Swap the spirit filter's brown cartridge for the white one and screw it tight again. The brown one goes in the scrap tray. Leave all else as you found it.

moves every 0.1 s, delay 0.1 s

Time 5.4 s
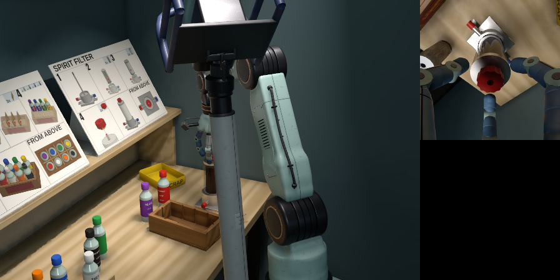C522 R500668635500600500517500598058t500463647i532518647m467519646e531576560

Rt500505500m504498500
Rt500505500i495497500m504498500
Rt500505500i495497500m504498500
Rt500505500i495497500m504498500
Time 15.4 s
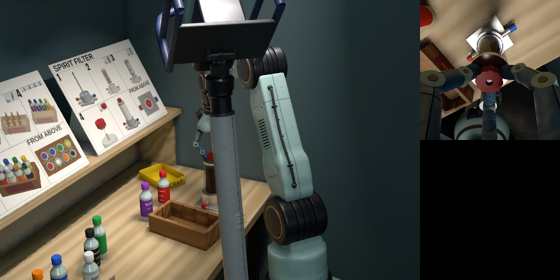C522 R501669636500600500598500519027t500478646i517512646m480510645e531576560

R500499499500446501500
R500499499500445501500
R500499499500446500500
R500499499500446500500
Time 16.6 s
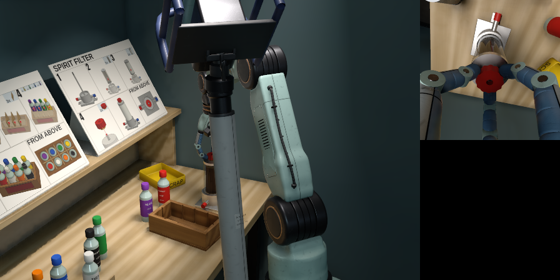C522 R501669636500600500411500546027t500478646i518511646m481511646e531576560

R501499500500446500500
R501499500500446500500
R500499500500445501500
R501498500500446501500
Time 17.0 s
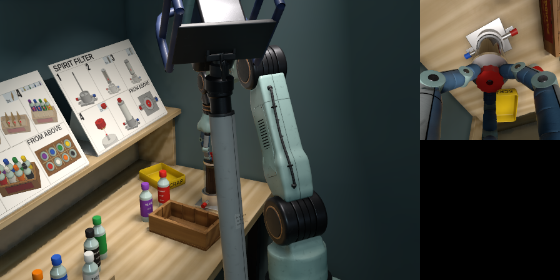C522 R501669636500600500406500467027t500478646i518511646m481511646e531576560

R501498500500446500500
R500498500500446500500
R500497500500446501500
R500497500500446501500
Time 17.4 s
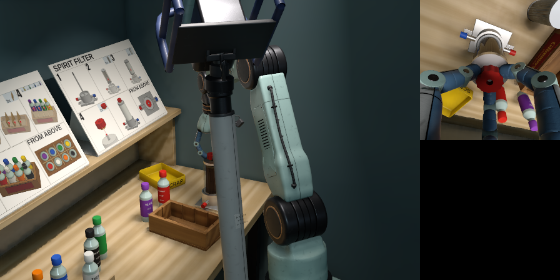C522 R501668636500600499461500408027t500478646i518511646m481510646e531576560

R500497500501450500500
R500497500501469500500
hold
hold
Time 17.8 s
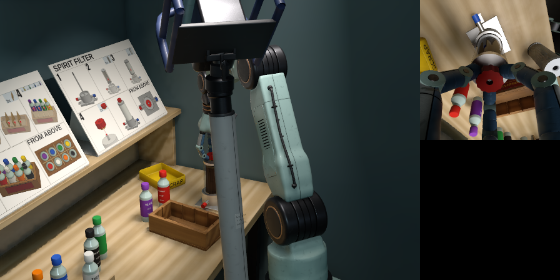C522 R501668636500600500518500402027t500478646i518511646m481511646e531576560

R500497500500500500500
hold
R500500500
Ri479483486m523489487
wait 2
R500498500500502500500t500515493i481486488m519491489
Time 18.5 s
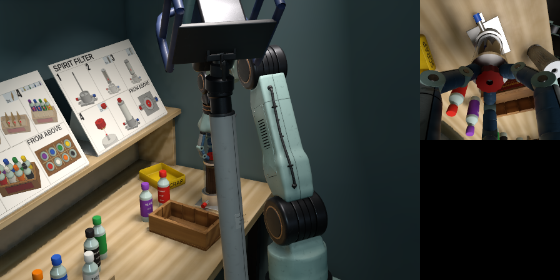C522 R501668636500600500518500402027t500478646i519511646m481511646e531576560

R500497500500507500500t500506497i492494496m508496496
R500497500500525500500t500499500i500501500m499500500
R500497500500544500500t500497500i502502500m497501500
R500498500500552500500t500496500i503503500m496501500
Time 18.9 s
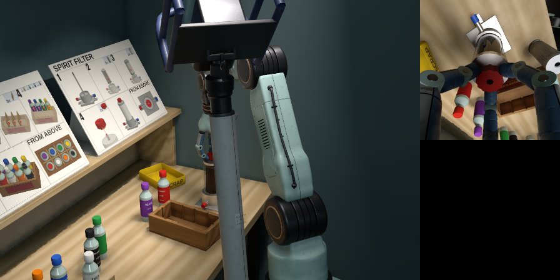C522 R501668636500600500491500400031t500476646i521511647m480513646e531576560

R500500500500553499500t500494500i505504499m494502500
R500501500500553499500i505503500
R500501500500555500500
R500500500500554500500
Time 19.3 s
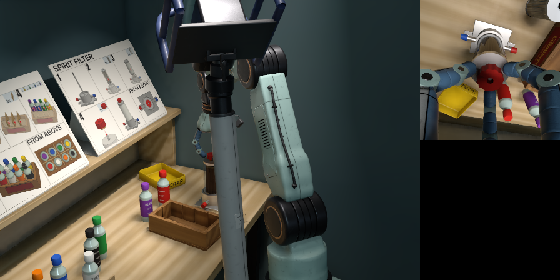C522 R501668636500600500421500438042t500470646i525515646m475514646e531576560

R500500500499553500500
R500500500499554500500
R500501500500554499500
R500500500500554499500
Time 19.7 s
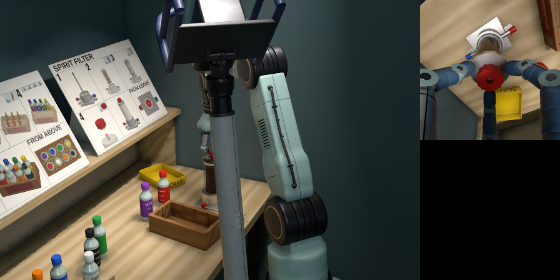C522 R501668636500600500401500516044t500470646i526515646m474515646e531576560

R500500500500553500500
R501500500500554500500
R500501500500554500500
R500500500500554500500
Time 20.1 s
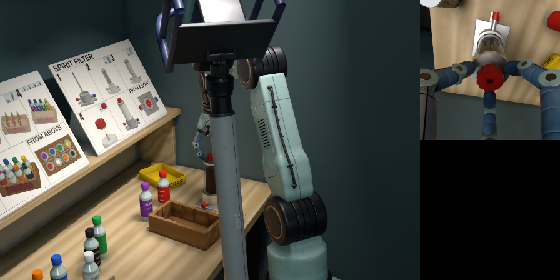C522 R501668636500600500443500582044t500470646i526515646m474515646e531576560

R500500500500554499500
R500500500500554499500
R500501500500554500500
R500500500500553500500
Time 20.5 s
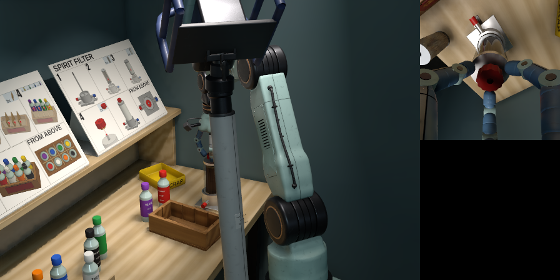C522 R501668636500600500522500598044t500470646i526515646m474515646e531576560

R500500500500554500500
R500500500500554500500
R500500500500553499500
R500500500500552499500
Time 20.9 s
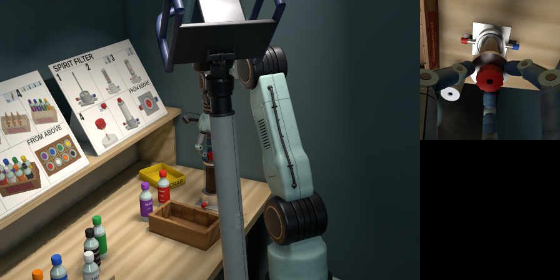C522 R501668636500600500586500551044t500470646i526515646m474515646e531576560

R500501499500554500500
R500501499500553500500
R500500500500553499500t500504500i496498500m504498500
R500500501500553499500
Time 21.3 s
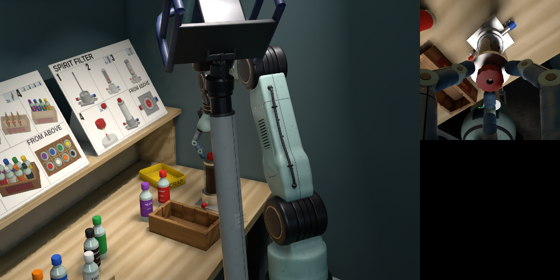C522 R501668635500600500596500472044t500470646i526515646m474515646e531576560

R500500500500550500500i496498500
R500500500500531500500t500504500i496497500m504498500
R500500500500511500500i496497500m504498500
Rt500504500i496497500
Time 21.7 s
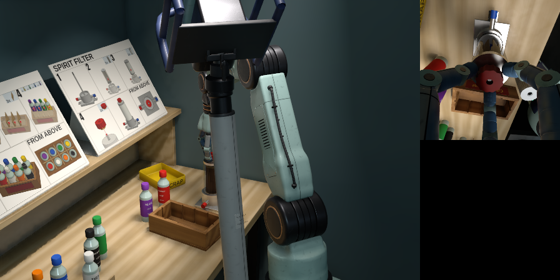C522 R501668636500600500565500424033t500475646i521512647m478512646e531576560

Rt500504500i496498500m504498500
Rt500503499i495497498m504498498
Rt500510496i486492493m514492494
Rt500517492i478487486m522488487
R500500500500496500500t500518491i476486485m523487486
R500500500500477500500i477487486
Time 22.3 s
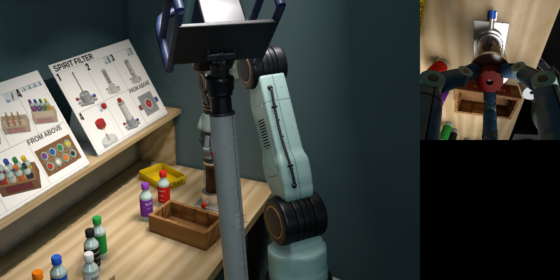C522 R501668636500600500565500424027t500478646i518510646m481511646e531576560

R500499500500457500500
R500499500500448500500m522488487
R500499500500446501500
R500499500500445501500
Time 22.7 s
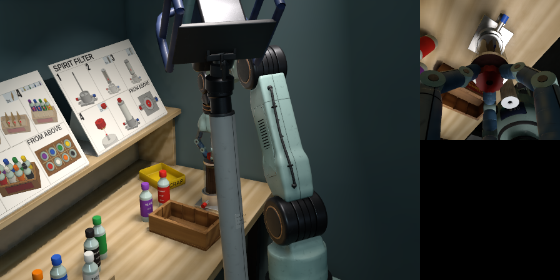C522 R501668636500600500598500478027t500478646i518511646m481510646e531576560

R500499499500446500500
R500499499500447500500
R500499499500446501500
R500499500500446501500
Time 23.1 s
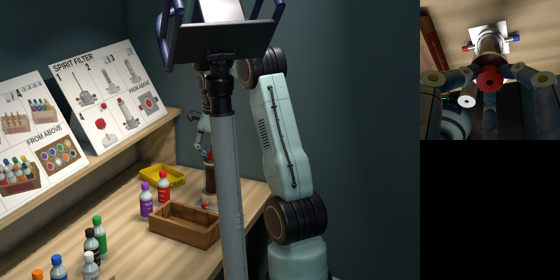C522 R501668636500600500582500557027t500478646i518511646m481510646e531576560

R500499500500447501500
R500499499500446501500
R500499499500445500500
R500499500500446500500
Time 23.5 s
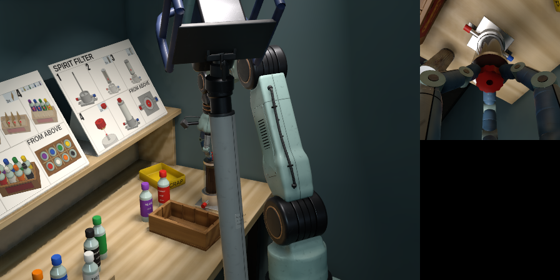C522 R501668636500600500515500599027t500478646i518511646m481510646e531576560

R501499500500446501500
R501499500500446501500
R500499500500447500500
R500499500500446500500
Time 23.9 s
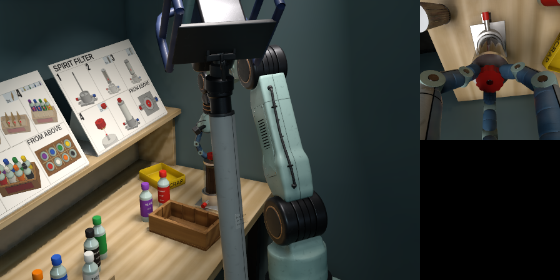C522 R501668636500600500437500578027t500478646i518511646m481510646e531576560

R500499500500446500500i478486487
R501499500500446500500
R501499500500446500500
R500499500500445501500
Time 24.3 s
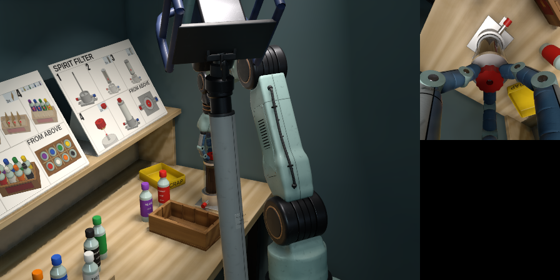C522 R501668636500600500400500507027t500479646i518511646m481511646e531576560

R500498500500445501500
R500498500500447500500
R500498500500447500500
R500498500500445500500
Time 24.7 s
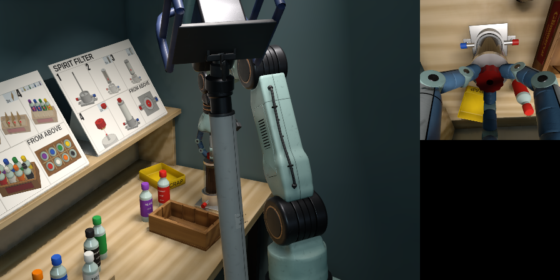C522 R501668636500600500427500431027t500478646i518511646m481510646e531576560

R500497500500447500500
R500497500500446501500
R500497500500449501500
R500497500500469500500
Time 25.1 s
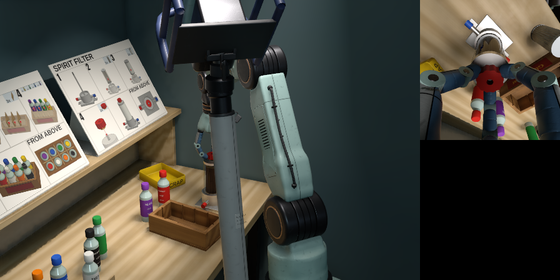C522 R501668636500600500500500400027t500478646i518511646m481511646e531576560

hold
hold
hold
R500500500500500500500
Ri478485486m523489487
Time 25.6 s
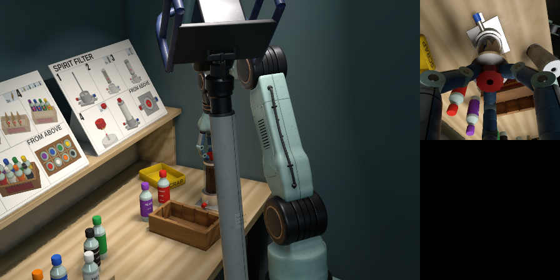C522 R501668636500600500518500402027t500479645i518511646m481511646e531576560

hold
hold
R500498500500502500500t500510496i486491493m514492493
R500497500500507500500t500502499i497499499m502498499
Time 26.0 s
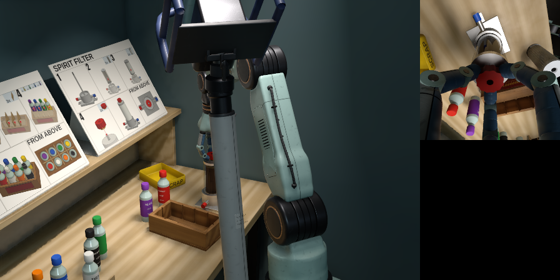C522 R501668636500600500517499401027t500478646i519510646m482511646e531576560

R500497500501525500500t500498500i501501500m498500500
R500498500501544500500t500496500i502502500m496501500
R500498500500552500500t500494500i505504500m495502500
R500500500499553500500t500493500i506505499m494503500
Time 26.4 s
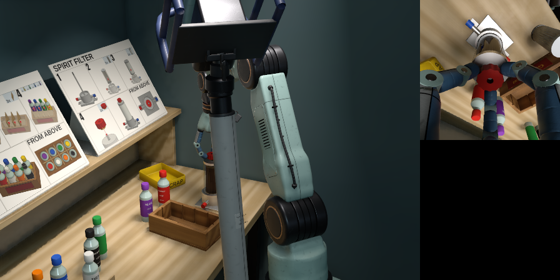C522 R501667636500600500461500408035t500474646i522512647m478513646e531576560

R500501500500552499500t500496500i505503499m496502500
R500501500500554499500i502501500
R500500499500554500500
R501500500500553500500t500500501
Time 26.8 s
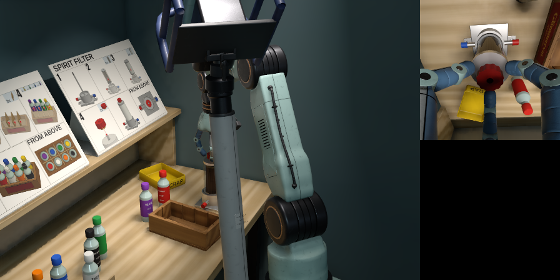C522 R501667636500600500407500464044t500470646i526515646m474515646e531576560

R500500500500554500500
R500500500500554500500
R500500500499554500500
R500500500499554500500
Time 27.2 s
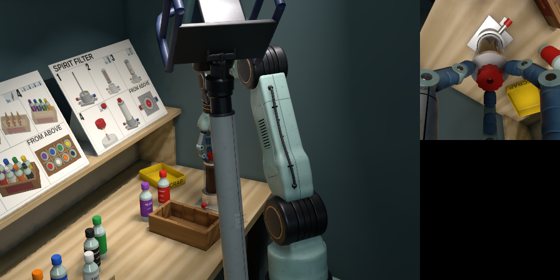C522 R501667636500600500411500545044t500470647i526515647m474515646e531576560

R500501500500553499500
R500501500500552499500
R500500500500554500500
R500500500500554500500
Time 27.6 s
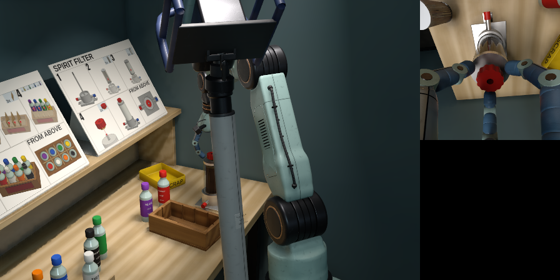C522 R501668636500600500472500596044t500470647i526515647m474515646e531576560

R500500500500553500500
R500500500500554499500
R500500500500553499500
R500501500500554500500
